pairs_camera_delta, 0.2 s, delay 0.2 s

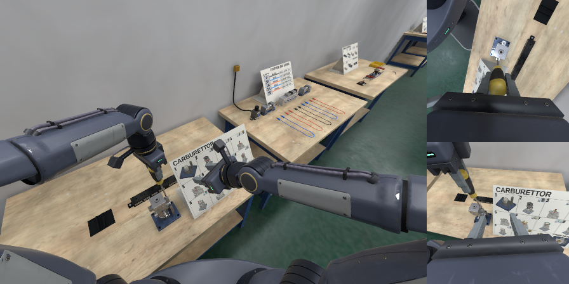R -34 104 540, -60 14 79, 62 -54 57, 54. L -196 106 557, 0 73 69, -78 -42 45, 30. Base. Camera 772, 0 -73 -69

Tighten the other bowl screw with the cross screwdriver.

R: position x=+0 y=+0 z=+0 | L: position x=+0 y=+2 z=+3 grip=-30 | base forward=+0 left=+0 turn_left=+0.0
